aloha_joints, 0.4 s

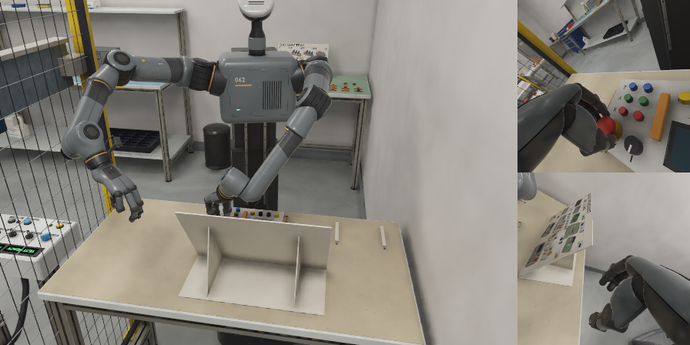R joints 91 82 -121 69 -16 49 99, 621 -400 267, 0 0 -100, 66 75 0, 51, tips 16 13 124, 27 81 125, 6 81 125, -13 40 66. L joints 92 7 -126 69 -10 44 64, 369 -157 66, 0 0 -100, 78 62 -1, 30, tips 17 -23 124, 26 -69 125, 6 -70 124, -14 -43 56. Torso joints 762. Camera 1590 -120 863, -89 7 -45, 8 100 0
[1.601, 0.131, -2.196, 1.212, -0.179, 0.769, 1.121, 0.31, 0.017, -0.023, 0.124, 0.026, -0.069, 0.125, 0.006, -0.070, 0.124, -0.014, -0.043, 0.056, 1.582, 1.431, -2.117, 1.198, -0.285, 0.856, 1.720, 0.54, 0.016, 0.013, 0.124, 0.027, 0.081, 0.125, 0.006, 0.081, 0.125, -0.013, 0.040, 0.066, 0.762]

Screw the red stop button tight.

[1.581, 0.019, -2.183, 1.007, -0.274, 1.037, 0.969, 0.16, 0.018, -0.035, 0.121, 0.024, -0.060, 0.123, 0.006, -0.066, 0.123, -0.013, -0.042, 0.057, 1.592, 1.433, -2.119, 1.194, -0.289, 0.867, 1.727, 0.54, 0.017, 0.014, 0.124, 0.026, 0.080, 0.125, 0.006, 0.081, 0.125, -0.013, 0.040, 0.066, 0.757]
